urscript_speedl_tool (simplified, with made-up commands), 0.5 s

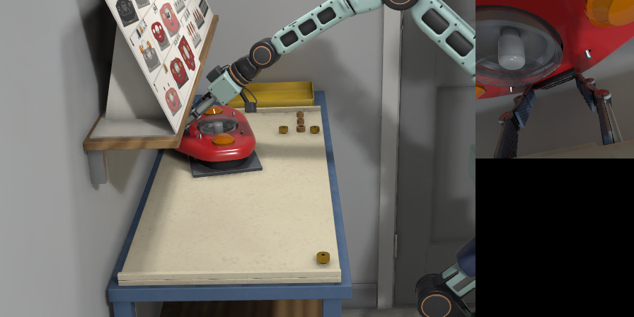R -172 707 1888, -76 64 16, -20 0 -98, 78. Base. Camera 809, -2 40 92, 100 5 0

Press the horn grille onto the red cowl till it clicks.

speedl(in_tool([0.004, 0.000, 0.003, 0.00, 0.00, 0.00]), a=5)
rq_move(131)
set_base([0.000, 0.000, 0.000])
